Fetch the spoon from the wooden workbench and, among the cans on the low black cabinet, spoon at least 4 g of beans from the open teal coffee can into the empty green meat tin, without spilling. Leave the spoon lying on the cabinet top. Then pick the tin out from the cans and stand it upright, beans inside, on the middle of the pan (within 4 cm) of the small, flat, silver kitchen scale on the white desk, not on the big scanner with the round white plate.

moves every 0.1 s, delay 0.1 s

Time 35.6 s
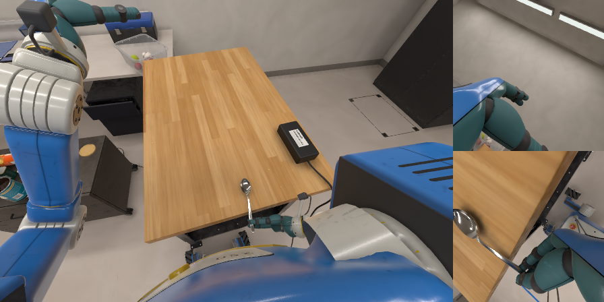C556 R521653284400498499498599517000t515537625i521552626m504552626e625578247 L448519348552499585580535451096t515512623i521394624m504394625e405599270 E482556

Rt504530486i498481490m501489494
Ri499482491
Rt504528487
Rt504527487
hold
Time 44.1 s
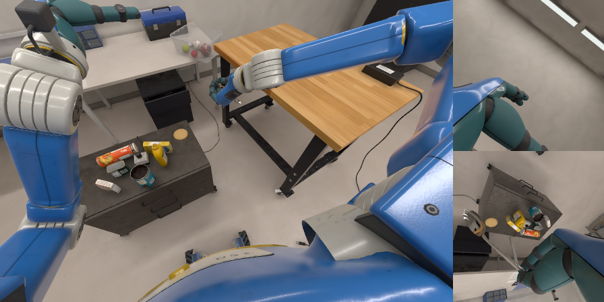C556 R492581375459518590448577462000t515540623i520551625m504549625e599522323 L448519347552499585580535451096t515512623i521394624m504394625e408599271 E482556

B498556490
Rt500525488i499481490m502494497 B498552490
B498548491
B497546492
Rm502492495 B498542493
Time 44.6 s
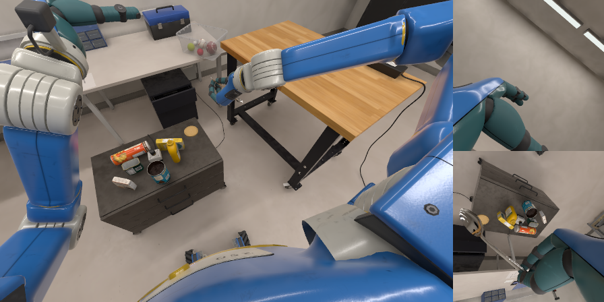C556 R492581375459518590449577462000t515540623i521551625m503550625e598522323 L448519347552499585580535451096t515512623i521394624m504394625e408599271 E482556

B498539493
B499535494
Ri498482491m501490494 B498531495
B499527495
B499522496
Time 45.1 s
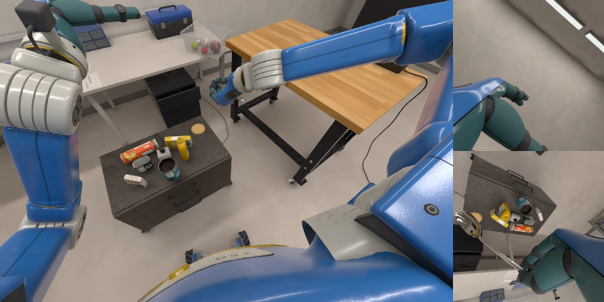C556 R492581375459518590449577462000t515540623i522551625m506551625e598522323 L448519347552499585580535451096t515512623i521394624m504394625e407599270 E482556

Ri497485493m499487492 B499518497
B499514497
Ri496487494 B500510498
Ri494491496m501490495 B500505499
Ri495490495m502492496 B500503500
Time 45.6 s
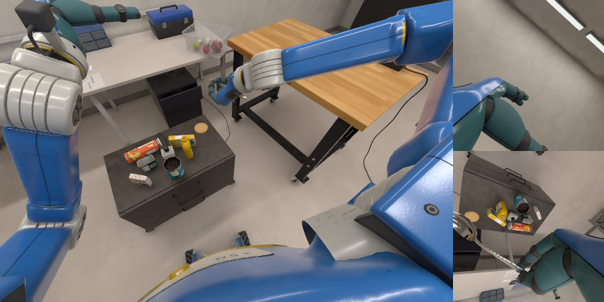C556 R492581375459518590449577462000t514540623i523551625m502550625e597522322 L448519347552499585580535451096t515512623i521394624m504394625e406599270 E482556

Ri497482491 B501508500
Rt502523489i498479490 B503517500
Ri497482491m502491495 B505528500
Ri496484492m502489494 B506537500
Ri498481491 B508546499
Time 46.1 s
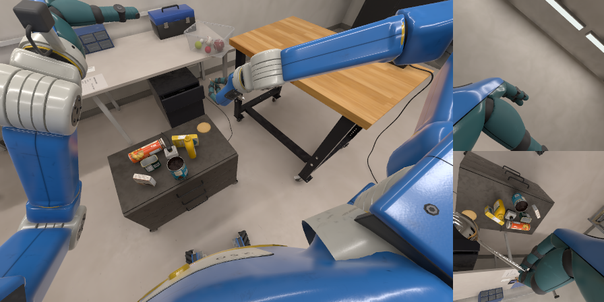C556 R491581375459517590448576461000t513541623i520552625m503552626e594522321 L448519347552499585580535451096t515512623i521394624m504394625e403599269 E482556

B509552499
Rt503523489i496486493m501487492 B510559500
Ri497484492 B511563500
B512566499
Rt504524489m498484490 B511568499
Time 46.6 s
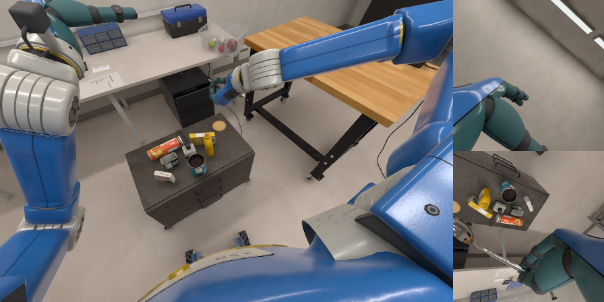C556 R491581375459517590448577462000t513540623i522551625m508551625e594522322 L447519347552499585580535451096t515512623i521394624m504394625e404599269 E482556

B511569500
B511568500
Rt505524489m499487492 B511565500
B511560500
B510555499
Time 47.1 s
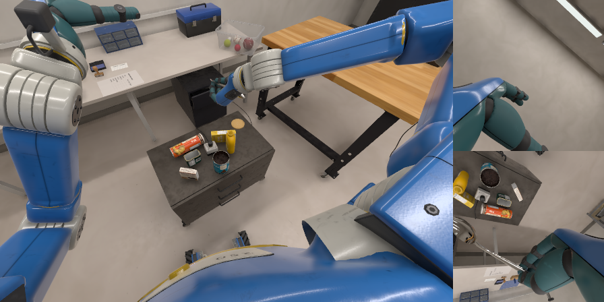C556 R492581375459518590449577462000t514540623i522551625m507551625e597522322 L448519347552499585580535451096t515512623i521394624m504394625e406599270 E482556

Rm499485491 B508548499
B507542500
B506532500
Rt506525489m501490494 B504523500
Ri497483492m502492495 B502512500
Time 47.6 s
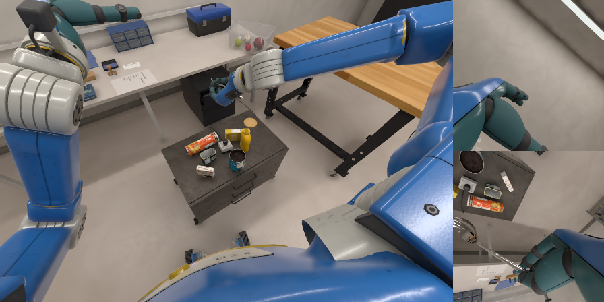C556 R493581376459518590449577462000t514540623i522551625m503550625e599522322 L449519347552498585580534451096t515512623i521394624m504394625e409599271 E482556

hold
Rt505524489m501489494
Ri497481491m500487492
hold
hold
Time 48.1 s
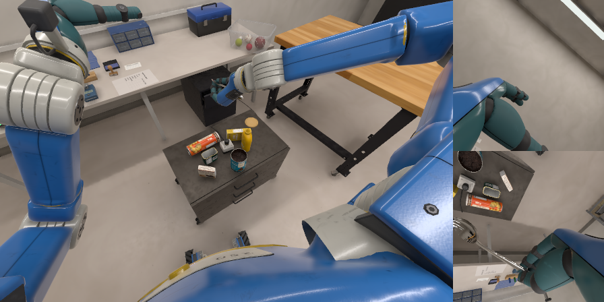C556 R492581375459518590448576461000t515541623i522552625m506551625e595522321 L449519347553499585580535451096t515512623i521394624m504394625e404599270 E482556

Rt505523489i497482491m500486491
hold
Rm500487492
Rt506524489i498481490m501492495
hold
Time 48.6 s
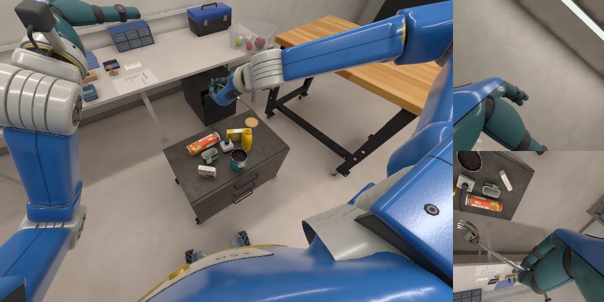C556 R492581375459518590448577462000t515540623i521552625m504549624e596522322 L448519347552499585580535451096t515512623i521394624m504394625e405599270 E482556

hold
R500500499i498480490m502493497 L500500498
R499504498e499506501 L499504498e500506500
R499508498e499511501 L499509498e500510500
R499513498i497482491m501490494e499515500 L499513499e500515501
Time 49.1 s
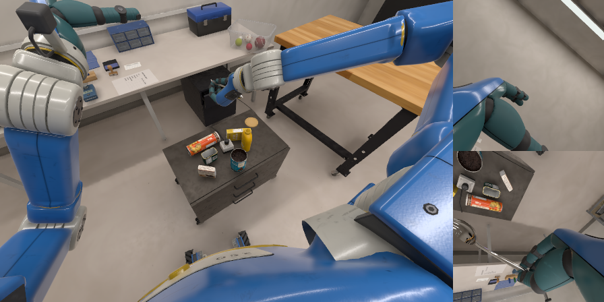C556 R492582375459518590448577461000t515541623i523551625m504550625e596522322 L448519347552499585580535451096t515512623i521394624m504394625e405599270 E482556

R500516499e499517500 L500516499e500517501
R500521499t505520491i497483492m501492495e499522501 L500521499e500522500
R500523499t504515494i498485493m502498499e499525501 L500524498e500525498
R500527499t503515492i499485493m501498499e499527502 L499527498e501528495
R500526499t504518491i499482492m501496499e499526502 L499525498e501526496
